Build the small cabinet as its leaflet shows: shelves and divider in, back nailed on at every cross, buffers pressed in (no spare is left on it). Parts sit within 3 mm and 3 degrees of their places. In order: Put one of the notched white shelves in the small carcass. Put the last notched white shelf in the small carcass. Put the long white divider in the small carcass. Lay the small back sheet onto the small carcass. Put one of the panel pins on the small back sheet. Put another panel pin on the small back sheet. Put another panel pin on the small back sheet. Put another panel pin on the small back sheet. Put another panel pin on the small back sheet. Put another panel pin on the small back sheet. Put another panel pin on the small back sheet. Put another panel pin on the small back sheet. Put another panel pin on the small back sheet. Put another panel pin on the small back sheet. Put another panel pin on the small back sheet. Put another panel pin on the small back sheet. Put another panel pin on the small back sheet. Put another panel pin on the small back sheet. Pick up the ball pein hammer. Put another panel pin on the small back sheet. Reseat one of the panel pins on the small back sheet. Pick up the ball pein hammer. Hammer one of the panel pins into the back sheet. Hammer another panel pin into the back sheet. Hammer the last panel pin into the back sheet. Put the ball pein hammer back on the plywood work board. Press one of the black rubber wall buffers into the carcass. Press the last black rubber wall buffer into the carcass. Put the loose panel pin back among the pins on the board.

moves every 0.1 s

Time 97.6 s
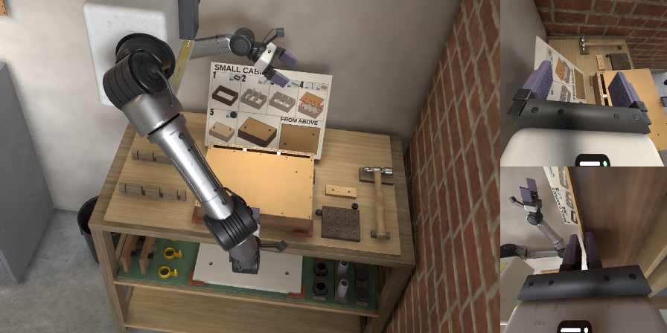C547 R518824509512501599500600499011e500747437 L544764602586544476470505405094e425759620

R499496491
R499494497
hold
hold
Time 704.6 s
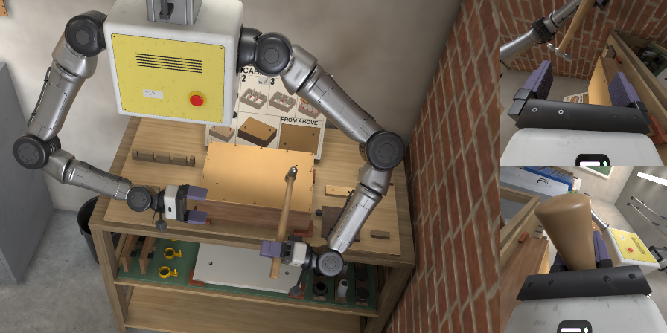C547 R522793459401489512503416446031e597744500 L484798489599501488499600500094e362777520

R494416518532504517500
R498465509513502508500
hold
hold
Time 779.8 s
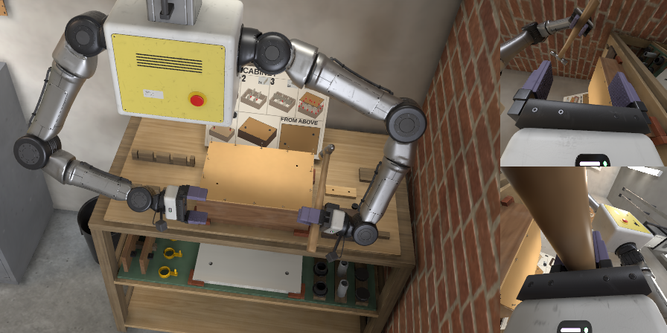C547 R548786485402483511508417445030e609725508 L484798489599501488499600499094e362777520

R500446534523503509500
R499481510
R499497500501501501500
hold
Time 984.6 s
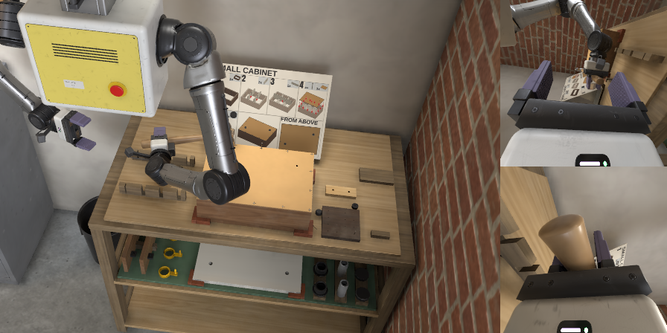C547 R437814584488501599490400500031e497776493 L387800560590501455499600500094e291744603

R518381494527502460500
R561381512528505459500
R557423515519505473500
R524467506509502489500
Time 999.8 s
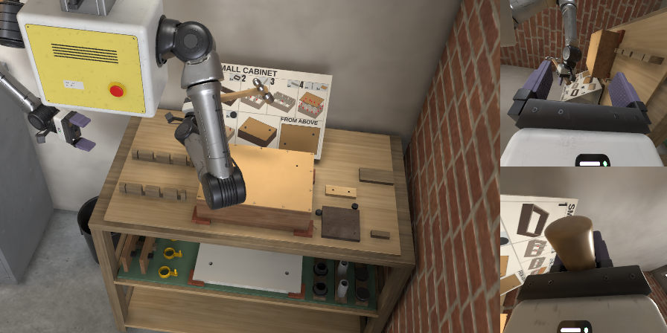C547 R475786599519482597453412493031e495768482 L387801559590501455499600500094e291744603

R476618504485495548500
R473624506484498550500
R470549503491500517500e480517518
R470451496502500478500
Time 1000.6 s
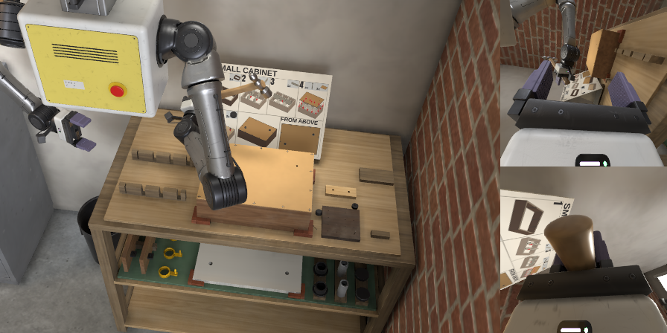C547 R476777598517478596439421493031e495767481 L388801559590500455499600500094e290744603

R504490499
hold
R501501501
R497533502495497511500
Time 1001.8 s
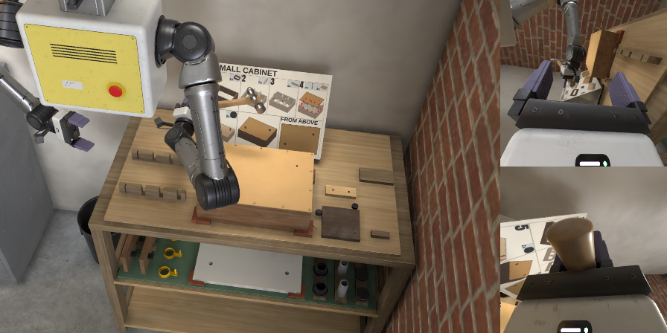C547 R472783597518481597445416494031e492770483 L387801559590501455499600500094e290744603

R531452498506503478500
hold
R498499500
hold
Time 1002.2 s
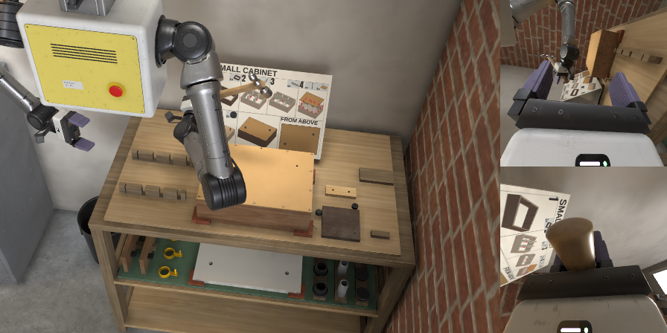C547 R475777597518476595439421492031e496766480 L387801559590501455499600500094e290744603

R497528502495497509500
R487574503490495530500
R478613506486495547500
R476628509483498553500
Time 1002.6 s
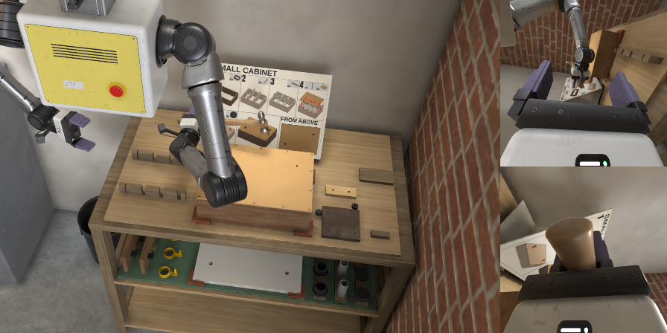C547 R471803598519492598476403497031e496772488 L387801559590501455499600500094e291744603

R475568506489500525500
R473469498500500482500
R493399489510501456500e495478466
R534379489514504447500
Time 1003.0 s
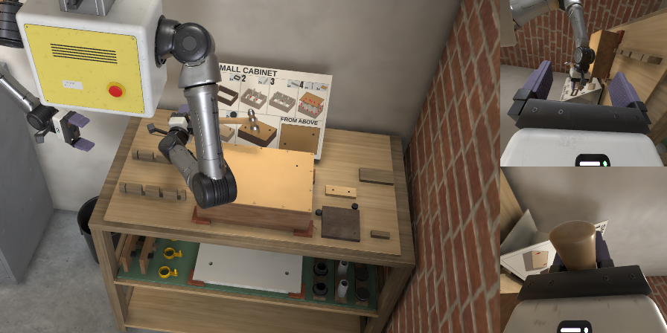C547 R464796598518489598464407497031e490774487 L386801559590501455499600500094e291744603

R551402495511505456500
R533447498506503476500
R507485498502502492500
R498499499501501498500
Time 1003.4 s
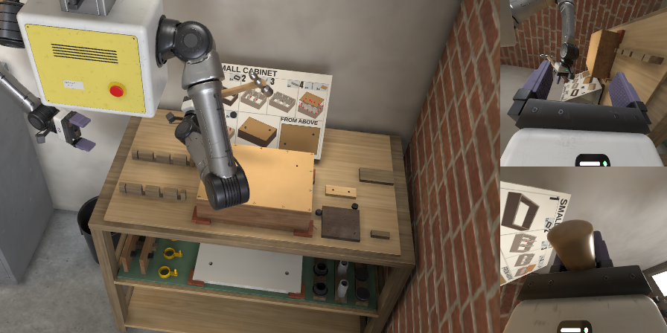C547 R475777597517477596438422492031e497766480 L387801559590501455499600500094e291744603

hold
hold
R492546504493496518500
R482595507487494539500
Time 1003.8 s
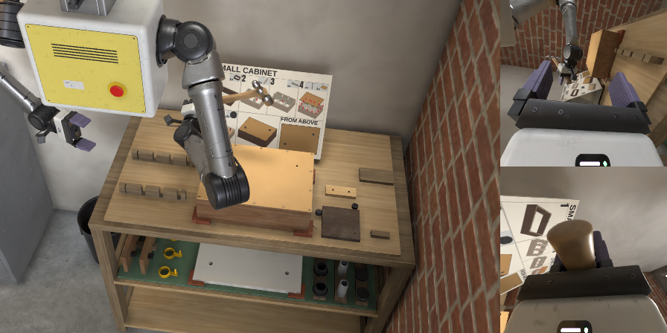C547 R474789597518484597455411494031e497767482 L388801559590501455499600500094e291744603

R475627509484496553500
R475614507484499546500
R474530500493500508500
R477436493505500473500
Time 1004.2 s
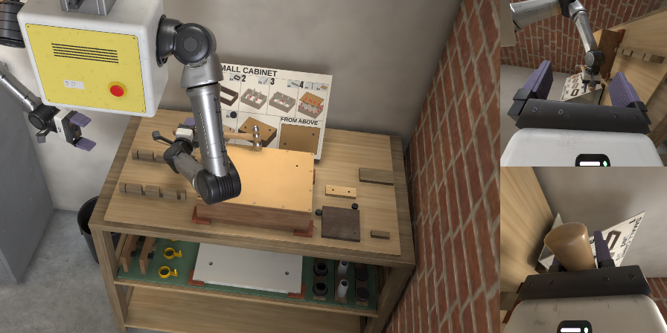C547 R464816600519502598489401504032e491778494 L388801559590501455499600500094e291744603

R507383490512502455500
R544378492514505450500
R546417496510505465500
R521464497505502484500
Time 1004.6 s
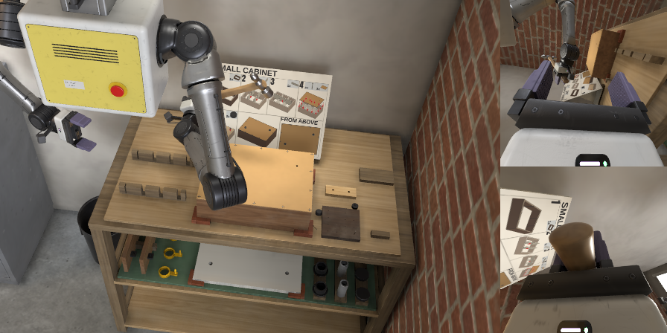C547 R475777597517478596440421492031e495766480 L388801559590500455499600500094e291744603

R501494499
hold
R501504501498500500500
R494539504494497517500
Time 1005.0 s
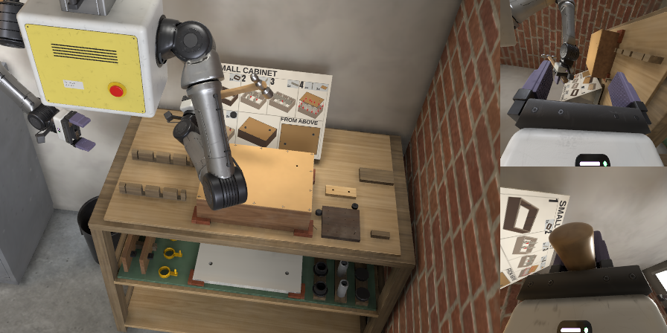C547 R475778597518478596443419492031e496766480 L387801559590501455499600500094e290744603

R483583507489494538500
R476615510485495553500
R477615510484498550500
R477537502492500512500e483513513
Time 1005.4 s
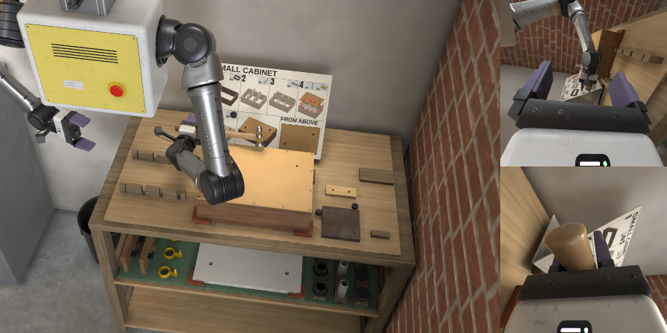C547 R466820601518505598504400505037e494776493 L387801559590501455499600500094e290744603

R479443493504500473500
R506394487512502453500
R539395488514505448500
R541432494510505464500
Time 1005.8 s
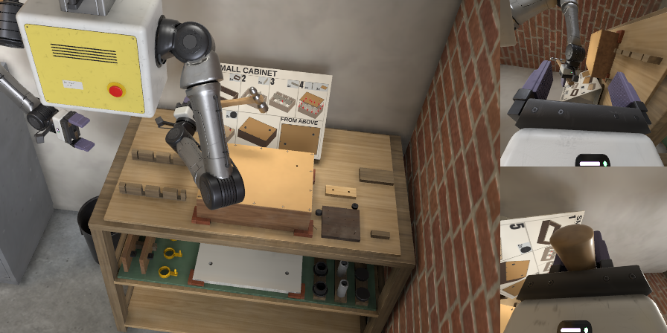C547 R468787597518484597453412494031e495769483 L387801559590501455499600500094e290744603

R519471497505503484500
R501496499
R498499500
R501498501499499497500
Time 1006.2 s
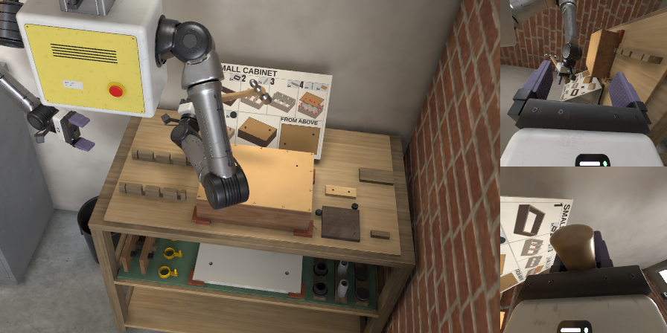C547 R473780596519476595444418491031e497767482 L387801559590501455499600500094e290744603

B500493500
B500481500
B500465500
B500452500
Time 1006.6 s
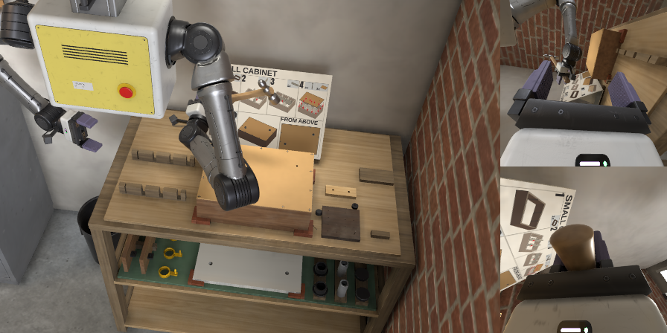C547 R482780595518476595443418490031e504767481 L396800558590501455499600500094e297744602

B500442500
B500438500
R501499500499500497500 B500437500
R500499500499500496500 B500440500
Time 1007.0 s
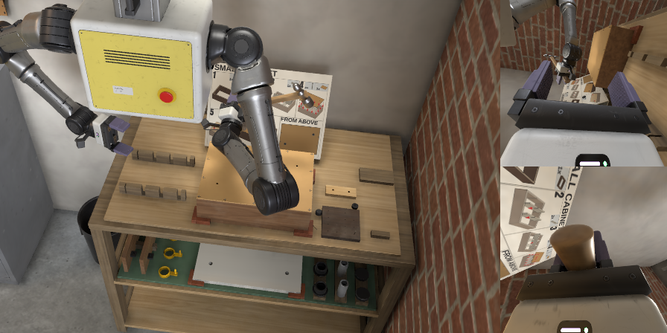C547 R508780593517476595443419490031e529767479 L422801555590501455499600500094e322744599

B500447500
B500458500
B500472500
R498500501498501497500
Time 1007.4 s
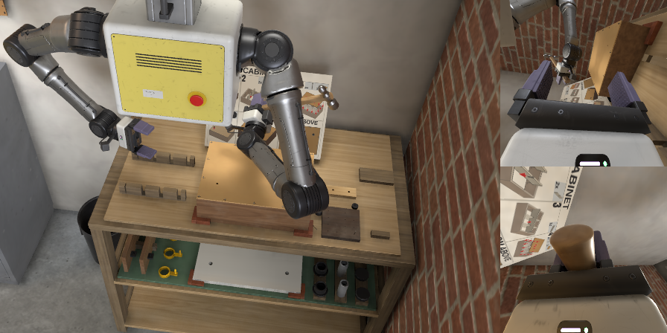C547 R524780591517476596442419490031e548767477 L438801553590501455499600500094e340744597

hold
hold
hold
hold
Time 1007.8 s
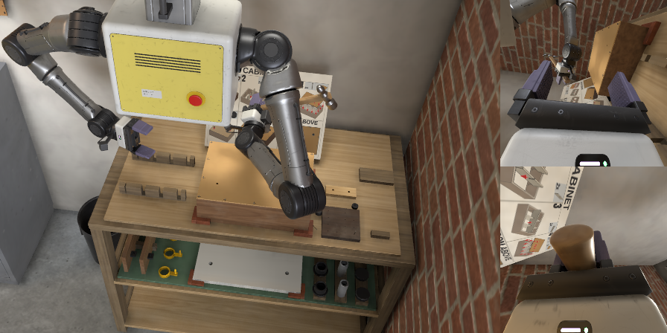C547 R523780591518476595441420491031e547767476 L436801554590501455499600500094e340744597

hold
hold
R499500500
hold
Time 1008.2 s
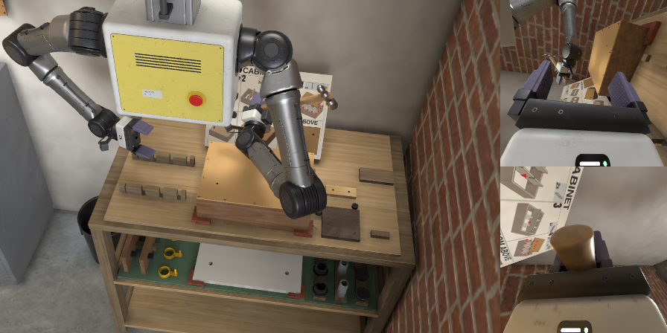C547 R523780591518476596441420491031e547767476 L437801554590501455499600500094e340744597

hold
hold
R500498500 L500498500
R500492500e500493500 L500493500e500493500
R500484500e500484500 L500485500e500485500
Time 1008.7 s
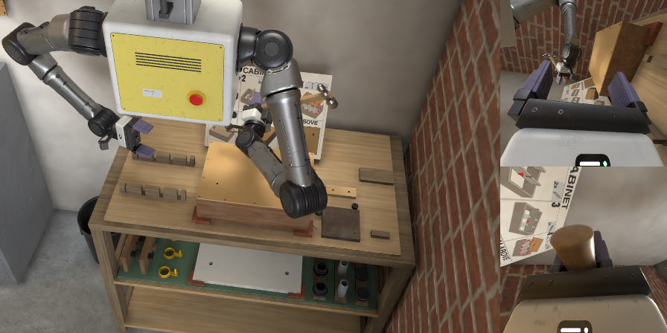C547 R523779591518476596441420491031e547766476 L437799553590501455499600500094e340743597

R501476501e499478499 L500477501e500477500
R501473501e497477498 L500474501e498475500
R500474500e497478498 L500475500e498476500
R500478499e498479499 L501479500e500479500
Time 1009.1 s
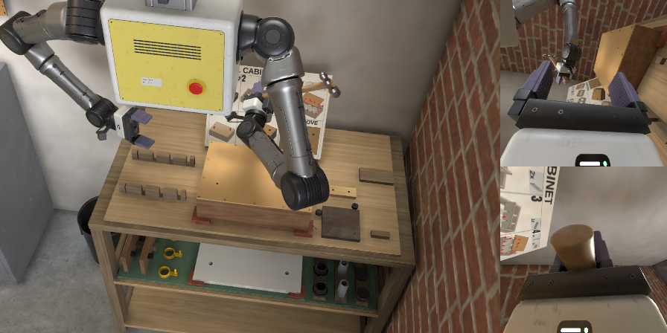C547 R523767591518476596441420491031e547758476 L437788553590501455499600500094e339734597

R500480499e499479500 L501480500e501480500
R500480500e499479500 L501480500e501480500
R500481500e499479500 L500481500e501480500
R500485500e500480501 L500485500e502482500
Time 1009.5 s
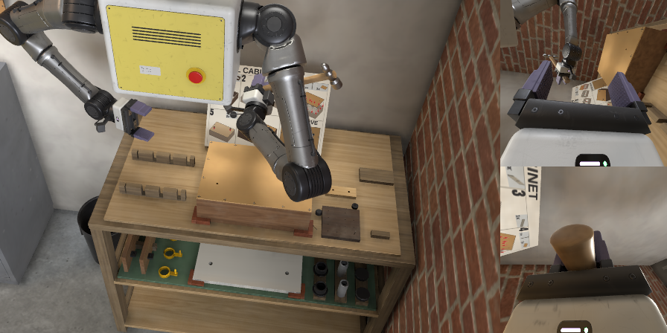C547 R523760591518476596441420491031e547749476 L437781553590501455499600500094e340725598

hold
hold
L500500500
hold
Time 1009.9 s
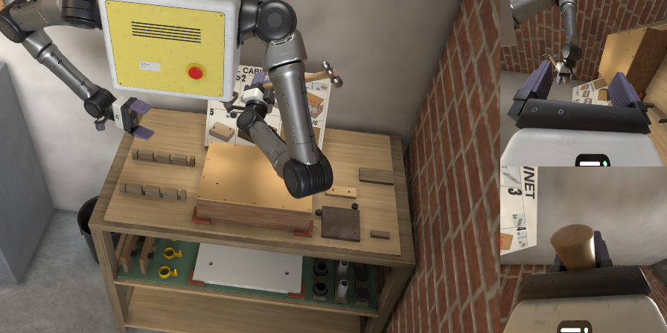C547 R523759591518476596441420491031e547746476 L437779553590501455499600500094e340723598

hold
R499501494498497498500 L500500500500500500497
R497504486496492499500 L500500500500500500490
R496507477494488500500
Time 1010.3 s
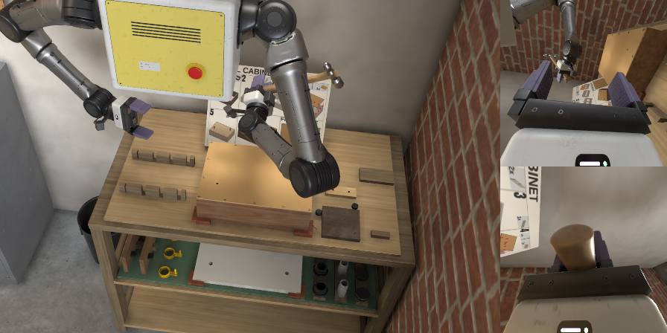C547 R522760587511479597443418489031e551744475 L437779554590501455499600500094e340723597

R494509471493485500500
R493510469493484500500
R493510469493484500500 L501500500500500500493
R493510469494484501500
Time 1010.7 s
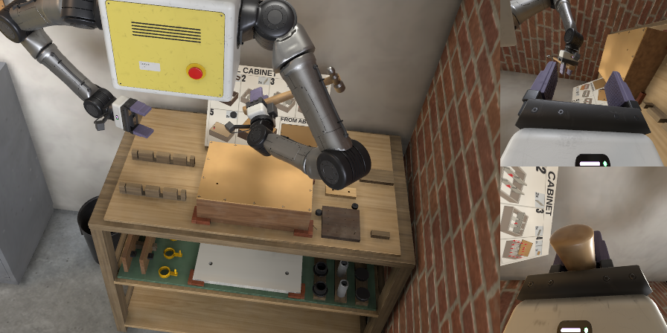C547 R519764575490488599450415484031e567733474 L437779554590501455499600500080e340723597

R493510467494484501500 L501500500500500500497
R493510467494483500500
R493509467494483500500 L500499500500500500496
R494509468494483500500
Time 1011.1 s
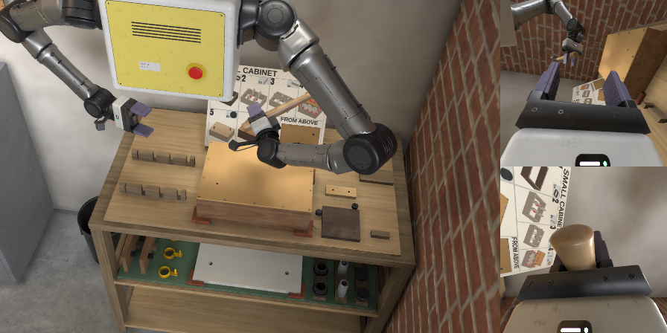C547 R516768561467495594459411481031e582723478 L437779554590501455499600500073e340723598

R494510467494484500500 L501500500500500500497
R493510467495484500500 L509502496500499500500e502508493
R493509467495484501500 L519503492500497500496
R494509467495483501500 L530504487500496500500
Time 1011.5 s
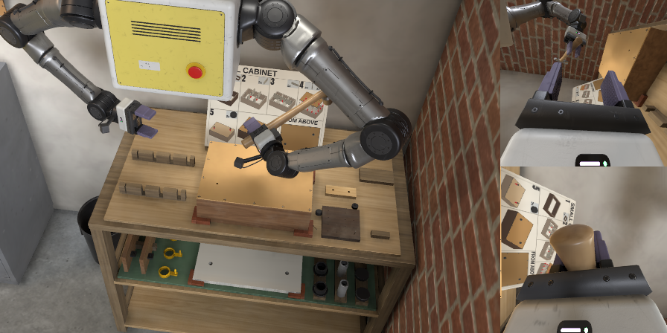C547 R513772549449500586467407481031e591717485 L440780552590501457499600500066e341726595

R495509467495484501500 L538504485500495500497
R494509467496484501500 L542504484500494500500
R493510465496484501500 L541504483500494500496
R493509466496483501500 L541505483500494500500
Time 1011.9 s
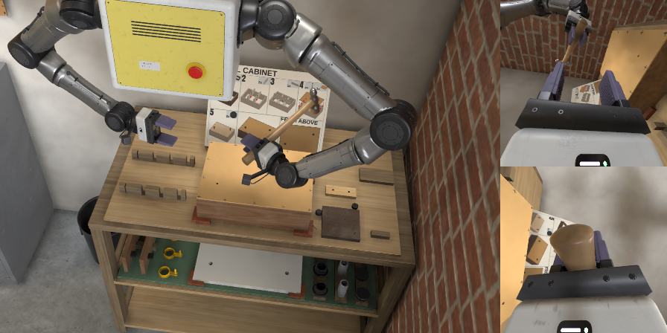C547 R510776535430504571477404483031e596714491 L456782545593500464499600500059e348739589

R494509466496484500500 L542506484500494500496
R494509466496484500500 L542506484500494501500
R494509465496484501500 L542505484500494501500
R494509466496484502500 L541505484500494500500
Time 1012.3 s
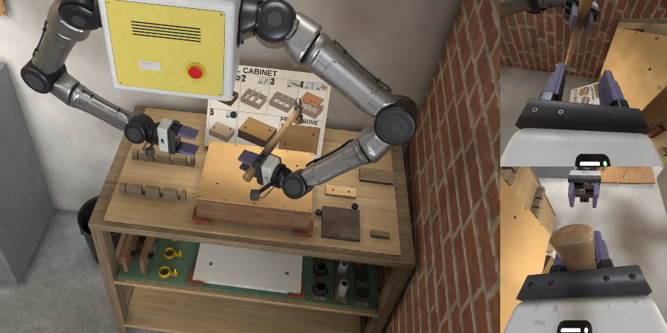C547 R507780519413506549486402488031e599715496 L476784538596501472499600499055e357753577

R494509466497484502500 L541506483500493500500
R494508466497485502500 L541505483500493500500
R495508465497485502500 L541505484500494500500
R496509466497485502500 L541505485500494501500
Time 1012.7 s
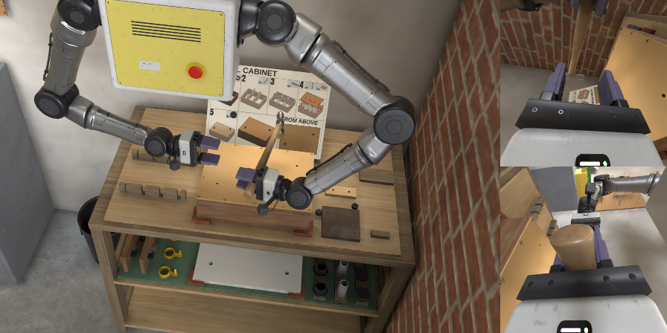C547 R505784507405505531493400493031e599718499 L490786532598500480500600499055e369763561

R496509467497485502500 L541505485500494501500
R496506473498488502500 L541504483500495500500
R497504481500491501500 L542504485500495500500
R499502492 L544502490
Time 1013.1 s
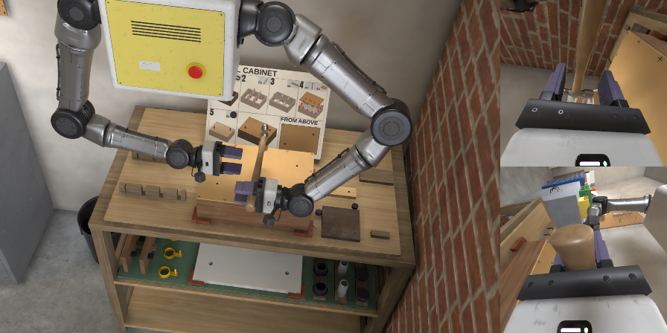C547 R503787495401502511498400500031e598722502 L510788524599500489500600499055e383768546

L543501493
R500499500505501500500 L535500497
R500499501505500500500 L524500498
R499500500505500500500 L512500499
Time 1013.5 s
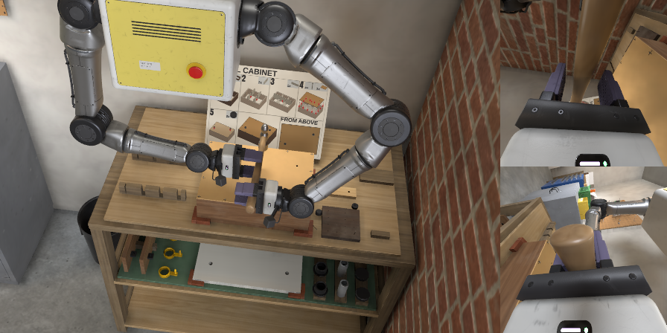C547 R503787495401502512498400498031e598722501 L523788523599500489499600499055e397771541

R499500501
R500500501504500500500
hold
hold
R500499500 L500500500
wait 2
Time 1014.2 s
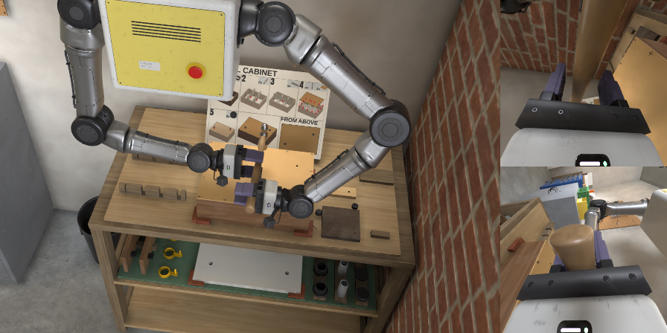C547 R503787495401501512499400496031e597722501 L523788523599501489499600499055e398771541

L500500500501500500460
L500500500501500500460
R500499500504500499500 L500500500500500500460
hold
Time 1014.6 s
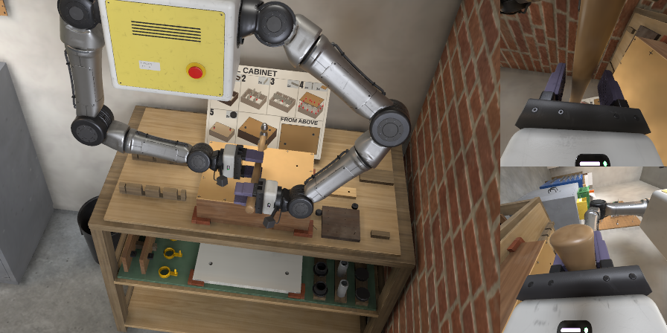C547 R503787495401501512499400496031e597722501 L523788523599501489499600500052e398771541

hold
L500500500500500500460
L500500500500500500461
hold
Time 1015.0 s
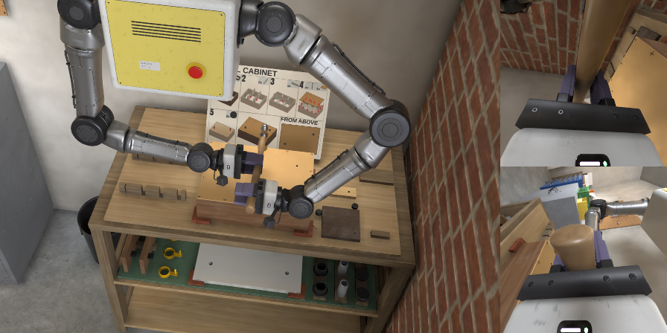C547 R503787495401501512499400497031e597722502 L523788523599500489499600499026e398771541

hold
hold
L500502500
hold
hold
R500499500503500499500
hold
hold
hold
R500499500503500499500
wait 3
R500500500500500500515
hold
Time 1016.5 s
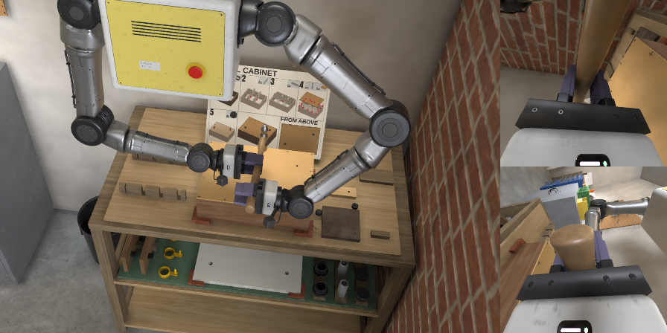C547 R503787495401500512499400498031e597723502 L523788523599501489499600498026e398771541

hold
hold
hold
hold
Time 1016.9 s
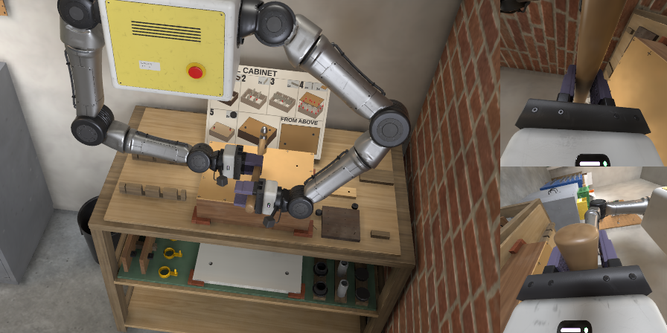C547 R503787495401500512500400499045e597723502 L523789523599501489499600498026e398771541

R502500501501500500532
R507500504
R513500507500500500500
R516500510498500500500
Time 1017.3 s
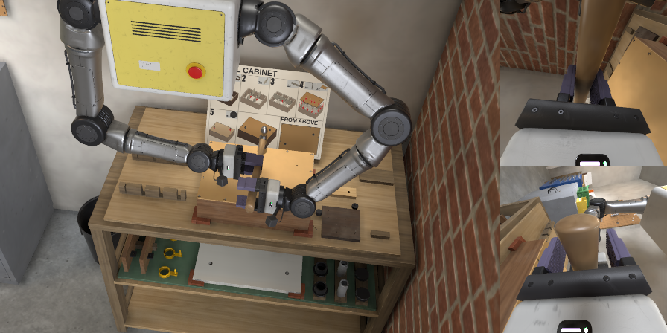C547 R506787496401500512500400498073e598721503 L523789523599501489499600498026e398771541

R517500513497499500500
R515500517497500500500
R512500521498500500500
R509500525
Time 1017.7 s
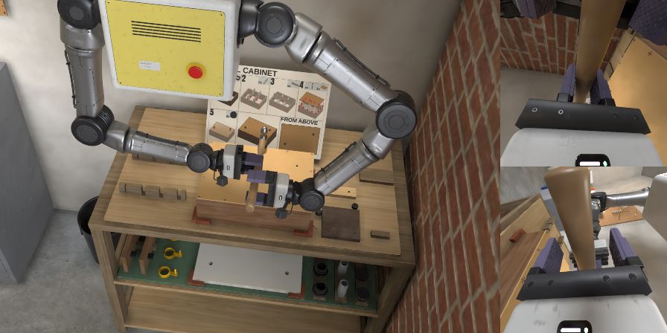C547 R512787503401501511500400502078e602719507 L523788523599501489499600498026e398771541

R507500530
R506500535
R504501539
R504501540
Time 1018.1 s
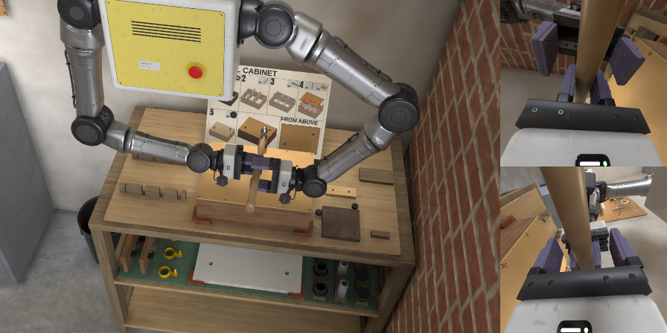C547 R514787516401500511500400502078e604718512 L523788523599501489499600498026e398771541

R504501540
R505500538
R504500534
R503500527
